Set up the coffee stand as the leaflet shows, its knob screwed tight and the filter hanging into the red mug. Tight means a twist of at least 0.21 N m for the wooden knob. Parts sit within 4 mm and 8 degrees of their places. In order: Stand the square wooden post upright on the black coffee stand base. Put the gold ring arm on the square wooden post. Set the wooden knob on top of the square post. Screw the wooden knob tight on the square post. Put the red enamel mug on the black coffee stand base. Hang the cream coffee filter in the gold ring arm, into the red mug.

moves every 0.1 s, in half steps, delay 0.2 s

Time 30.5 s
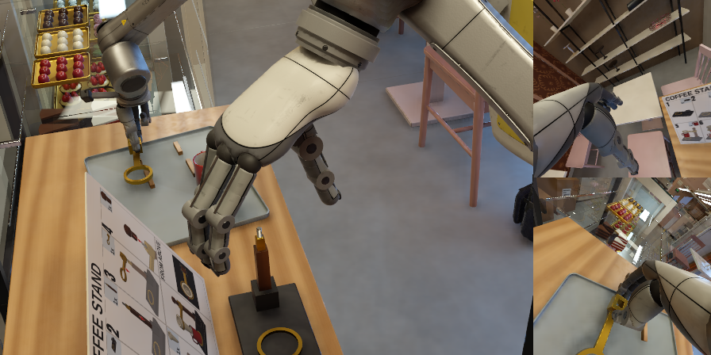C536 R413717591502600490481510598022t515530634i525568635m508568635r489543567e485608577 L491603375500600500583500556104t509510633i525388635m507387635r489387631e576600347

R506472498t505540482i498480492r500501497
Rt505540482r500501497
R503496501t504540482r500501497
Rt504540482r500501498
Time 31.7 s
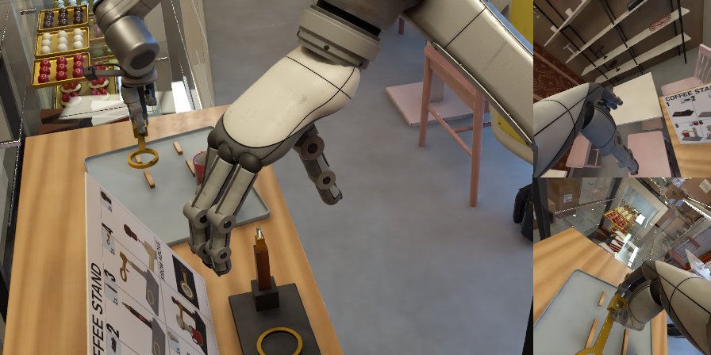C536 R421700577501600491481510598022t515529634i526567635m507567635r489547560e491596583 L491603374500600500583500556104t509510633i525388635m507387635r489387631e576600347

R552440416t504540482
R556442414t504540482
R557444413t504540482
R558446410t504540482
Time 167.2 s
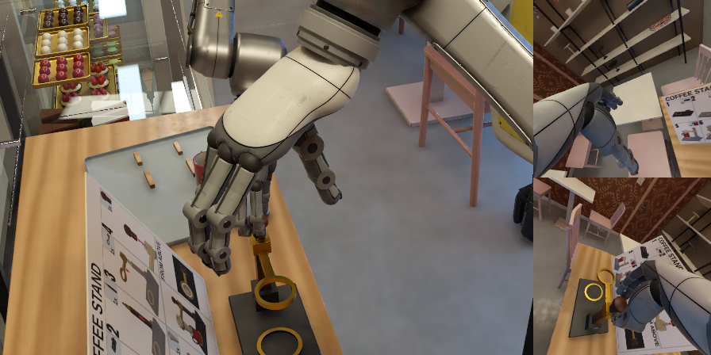C536 R483680471500600500473500404035t514525634i526576635m507576635r489543571e485583568 L491603374500600500583500556104t509510633i525388635m507387635r489387631e575600347

Rt501503500i500497500m500495500
Rt500503500i500497500
Rt500499500i500497500m500499500
Rt500499500i500501501m500499500
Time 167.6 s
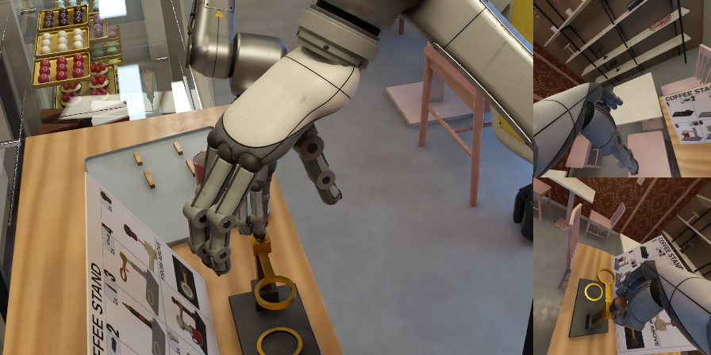C536 R483680471500600500473500404027t515529634i526572635m507571635r489544571e485583568 L491603375500600500583500556104t509510633i525388635m507387635r489387631e575600347

Rt501509498i499498499m500495498r500500499
Rt502519495i499494498m499491496r500500497
Rt502524493i499490497m499488495
Rt502522493r500500497
Rt501511497i499496499m500494498r500500499
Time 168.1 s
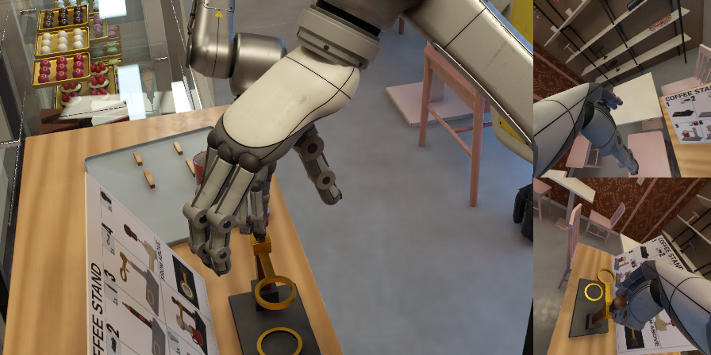C536 R483680471500600500473500404023t515531634i525570634m507570635r489544570e485583568 L491603374500600500583500556104t509510633i525388635m507387635r489387631e575600347

Rt500499500i499500500m501500500r500500502
Rt500499500i500501500m500501500
Rt500499500i500501500m500501500
Rt500499500i500502500m500501500
Rt500499500i500502500m500502500
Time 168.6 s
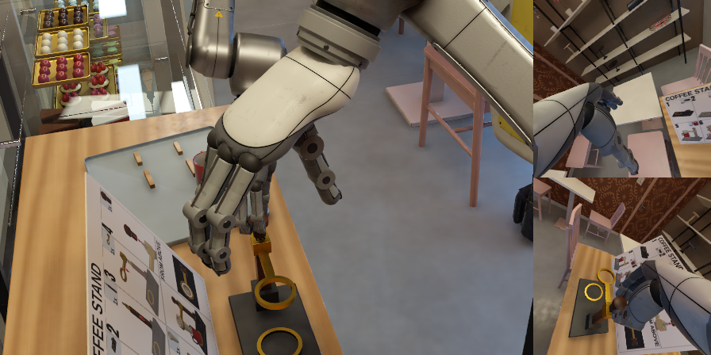C536 R483680471500600500473500404025t515529634i525570635m507570635r489544570e485583568 L491603374500600500583500556104t509510633i525388635m507387635r489387631e575600347

Rt500497500i500503500m500504500
Ri500502500
hold
Ri500502500m500502500r500500501
Rt500499500m500502500
Ri500502501
hold
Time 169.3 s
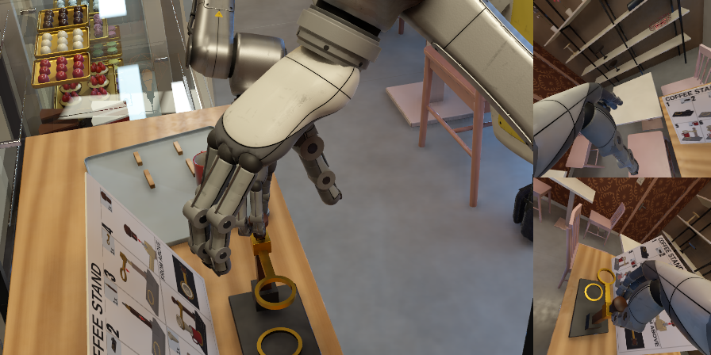C536 R483680471500600500473500404034t514526634i525575635m507576635r489544571e485583568 L491603374500600500583500556104t509510633i525388635m507387635r489387631e575600347

hold
Rt500503500i500498500m500497500
Rt501504500i500494500m500495500
hold
Rt501503500i500495500m500495500
Rt500500501
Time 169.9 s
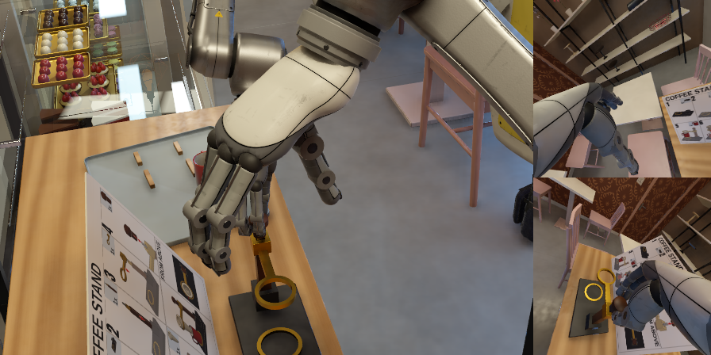C536 R483680471500600500473500404027t515528634i525571636m507572635r489544571e485583568 L491603375500600500583500556104t509510633i525388635m507387635r489387631e575600347

Rt500505499i500497499m500498499
Rt501514496i499493497m500495497r500500497
Rt502523493i499490497m500492496
Rt502521494r500500497
Rt502522493i498488497m500490497r500500497
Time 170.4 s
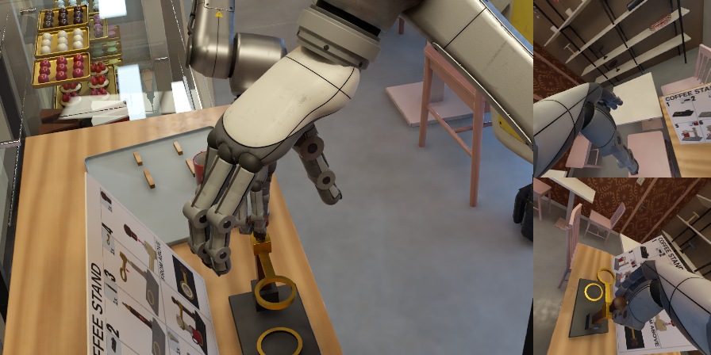C536 R483680471500600500473500404023t515531634i525569635m507570634r489544569e485583568 L491603374500600500583500556104t509510633i525388635m507387635r489387631e575600347

Rt502521493r500500497
Rt501520494r500500497
Rt501519494i499490497m499492497r500501497
Rt501510498i499495499m500496499r500500499
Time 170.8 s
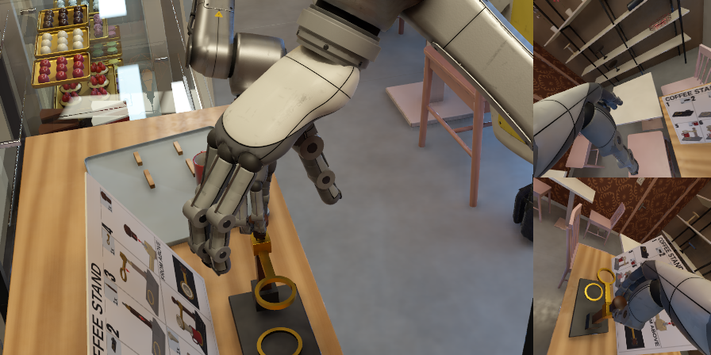C536 R483680471500600500473500404022t515531634i525568635m507569635r489544566e485583568 L491603375500600500583500556104t509510633i525388635m507387635r489387631e575600347

Rt500501500i500501500m501500500r500500502
Rt500499500m500501500
Ri500501500
Ri500501500m500501500
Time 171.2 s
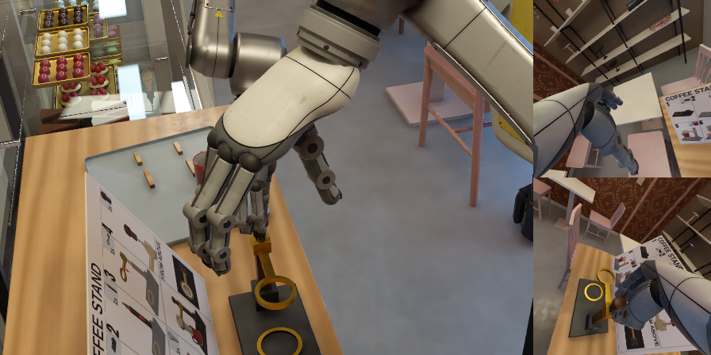C536 R483680471500600500473500404025t515529634i526570636m507570635r489544566e485583568 L491603375500600500583500556104t509510633i525388635m507387635r489387631e575600347

Rt500500499i500501500m500501500
Rt499496500i500505500m500505500
Rt499495500i500506500m500506500r500500502
Rr500499504
Rt500499500m500502500
Rr500500503
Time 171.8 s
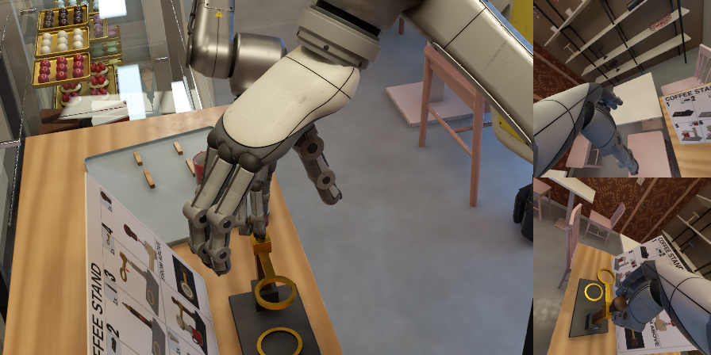C536 R483680471500600500473500404034t514525634i526575636m507576635r489544567e485583568 L491603374500600500583500556104t509510633i525388635m507387635r489387631e575600347

hold
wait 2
Rt500503500i500496500m500497500
Rt501504500i500494500m500495500
Rt501504500
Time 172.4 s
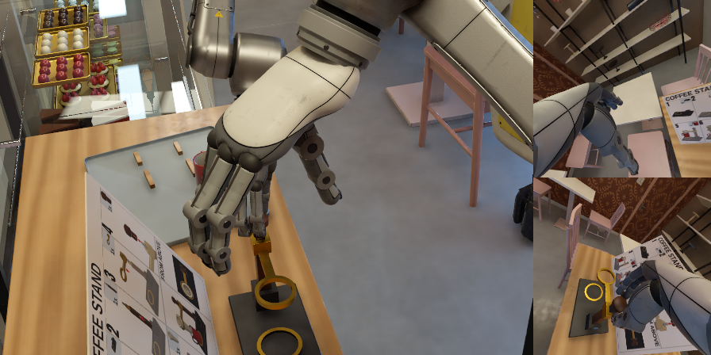C536 R483680471500600500473500404035t514525634i526576636m507576635r489544571e485583568 L491603374500600500583500556104t509510633i525388635m507387635r489387631e575600347

Rt501504500i500495500m500495500
Rm500496500
Rt500501500i500499500m500499500
Rt501509497i499495498m500497498r500500499
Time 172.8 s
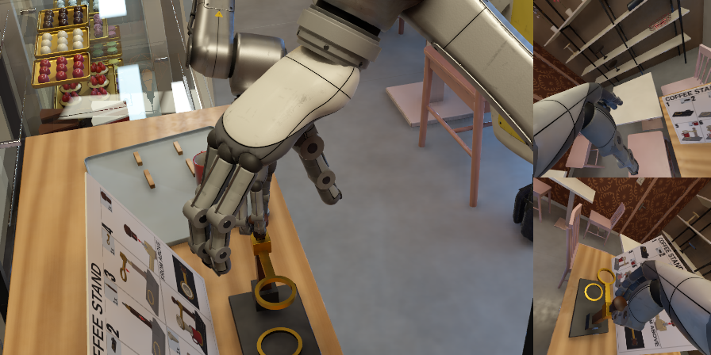C536 R483680471500600500473500404024t515529634i526569636m507570635r489544571e485583568 L491603374500600500583500556104t509510633i525388635m507387635r489387631e575600347

Rt501518495i498491497m500493497r500500497
Rt502521494i498490497m499491497
Rt502521494i498489497m499491497r500500497
Rt502522493i499488496m499490496r500500497
Rt501521493r500500497
Rt501519494i499489497m500491497r500500497
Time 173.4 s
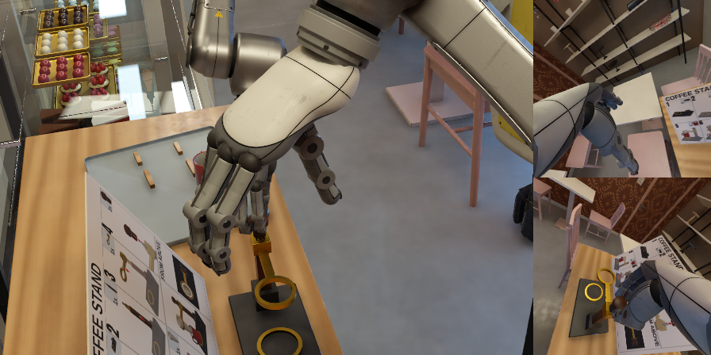C536 R483680471500600500473500404022t515531634i525568635m506569635r489544567e485583568 L491603375500600500583500556104t509510633i525388635m507387635r489387631e575600347

Rt500510498i499495499m500496499r500500499
Rt500501500i499500500m500501500r500500502
Rt500499500i499501500
Rm500501500
Rt500500499i500501500m500501500
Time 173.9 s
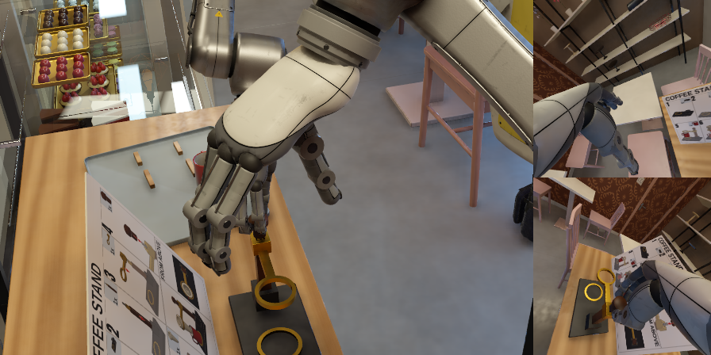C536 R483680471500600500473500404025t515529634i526570636m506570635r489544567e485583568 L491603374500600500583500556104t509510633i525388635m507387635r489387631e575600347

Rt500499500i500501500m500501500
Rt499496500i500506500m500505500
Rt499495500i500506500m500505500r500500502
Rt499496500r500500503
Rt500499500m501502500r500500503
Rr500500502
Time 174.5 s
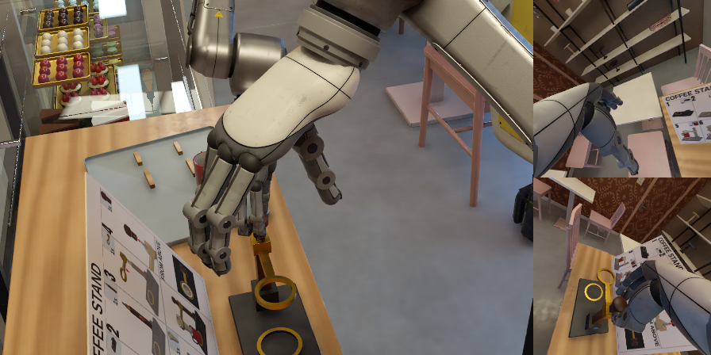C536 R483680471500600500473500404035t514525634i526575636m506575635r489544568e485583568 L491603374500600500583500556104t509510633i525388635m507387635r489387631e575600347

Rr500500502
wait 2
Rt500503501i500496500m500497501
Rt501504501i500494500m500496501
Rt501504500i500494500m500495500
Rt501506500i500496500m500494500
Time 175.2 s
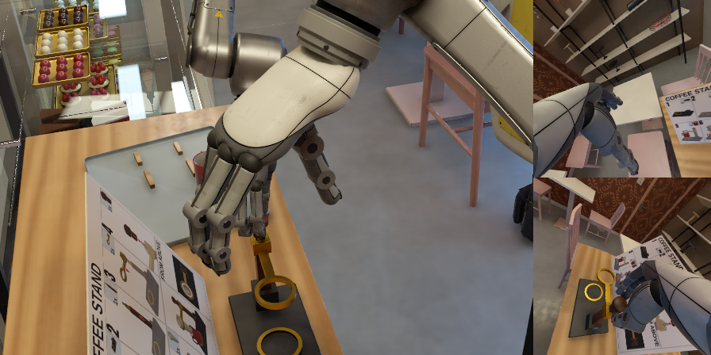C536 R483680471500600500473500404033t514526634i526574636m507575636r489544571e485583568 L491603374500600500583500556104t509510633i525388635m507387635r489387631e575600347

Rt501507499i500497499m500496499r500500499
Rt501515496i499494498m499494497r500500497
Rt502522493i498490497m499491496
Rt501519494i499492497m499492496r500500497
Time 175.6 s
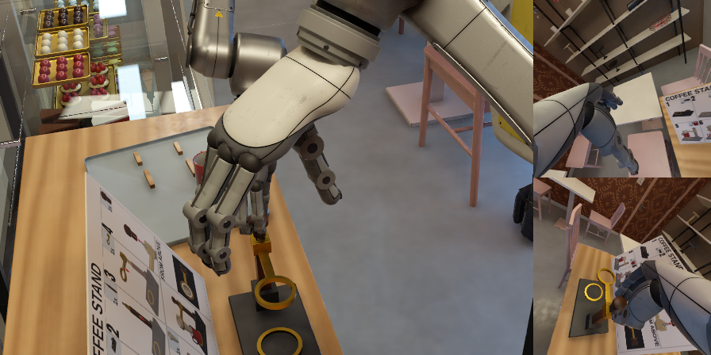C536 R483680471500600500473500404024t515530635i526569635m507570636r489544571e485583568 L491603375500600500583500556104t509510633i525388635m507387635r489387631e575600347

Rt501517495i499491497m500492497r500500497
Rt500511497i499494498m500494498r500500497
Rt500511497i499494499r500500497
Rt500511497m500495499r500501497
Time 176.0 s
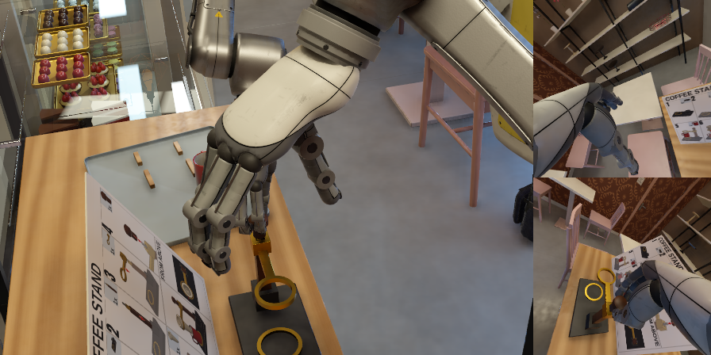C536 R483680471500600500473500404022t515531634i526569635m506570635r489544566e485583568 L491603375500600500583500556104t509510633i525388635m507387635r489387631e575600347

Rt500512497r500501497
Rt500506499i499497499m500498499r500500499
Rt500501500i500500499m500500499r500499502
Rt500499500i500501500m500501500
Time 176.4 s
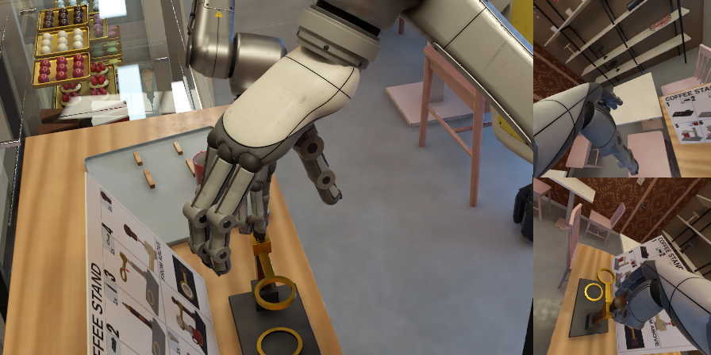C536 R483680471500600500473500404023t515531634i526569635m506570635r489545563e485583568 L491603375500600500583500556104t509510633i525388635m507387635r489387631e575600347

Ri500501500m500501500
Rt500499500i500501500m500501500
Ri500502500m500502500
Rt499496500i500505500m500505500
Rt499495499i500505500r500500503
Rt500497499i500504500r500500504
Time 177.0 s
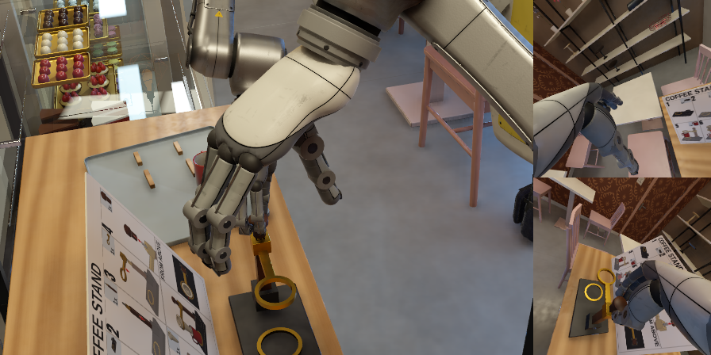C536 R483680471500600500473500404028t515528634i526571635m506572635r489544565e485583568 L491603374500600500583500556104t509510633i525388635m507387635r489387631e575600347

Rt500499500r500500504
Rr500500503
hold
hold
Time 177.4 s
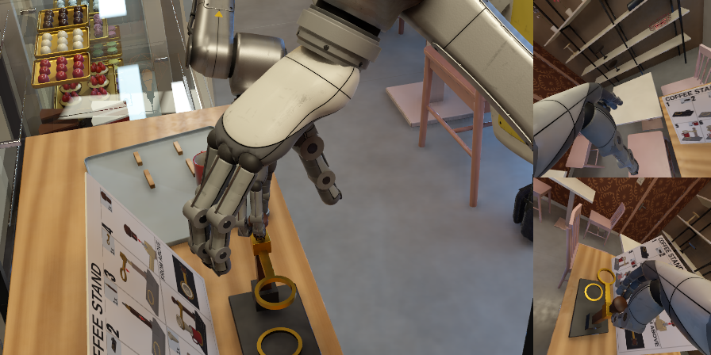C536 R483680471500600500473500404036t514525634i526576635m506576635r489543570e485583568 L491603374500600500583500556104t509510633i525388635m507387635r489387631e575600347

Rr500500501
Rt501504500i500497500m500497500
Rt501505500i500496500m500496500
Rt501505500i500496500m500496500
Rt501505500i500496500m500496500
Rt500501500i500501500m501500500
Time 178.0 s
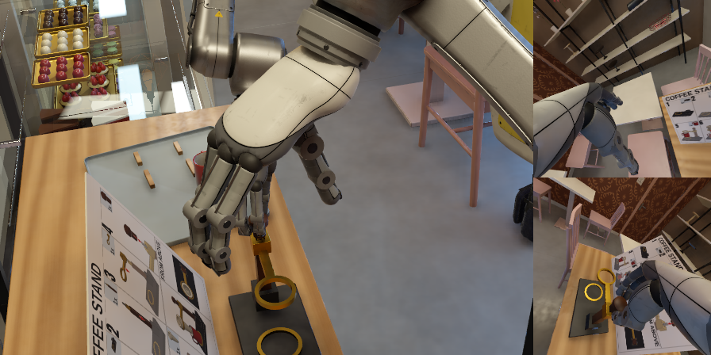C536 R483680471500600500473500404028t515529634i526573635m506573635r489543571e485583568 L491603375500600500583500556104t509510633i525388635m507387635r489387631e575600347

Rt500506498i499498499m500498499r500500499
Rt501515496i499495499m500494498r500500497
Rt501516495i499493498m499493497
Rt501515496r500500497
Rt501516496i499493499m500493498r500500497
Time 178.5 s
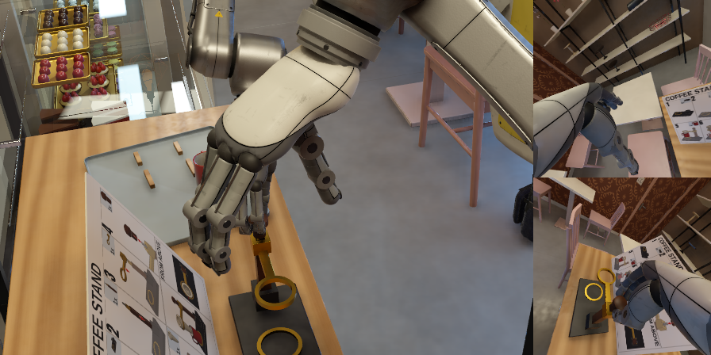C536 R483680471500600500473500404022t516532634i525570635m506570634r489543569e485583568 L491603375500600500583500556104t509510633i525388635m507387635r489387631e575600347

Rt501515496r500500497
Rt501515496r500500497
Rt501515496r500501497
Rt500508498i500497499m500497499r500500499
Rt500501500i500501500m499500500r500500502
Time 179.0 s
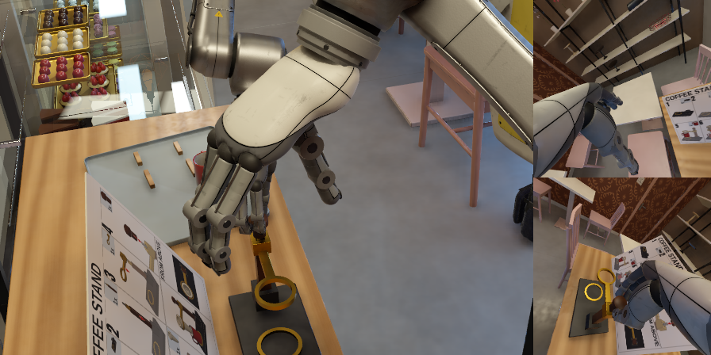C536 R483680471500600500473500404022t515532634i525570635m507570635r489544565e485583568 L491603375500600500583500556104t509510633i525388635m507387635r489387631e575600347

Rt500499500m500501500
Ri500501500m500501500
Ri500501500m500501500
Rt500500499i500502500m500502500
Rt499496500i500505500m500505500
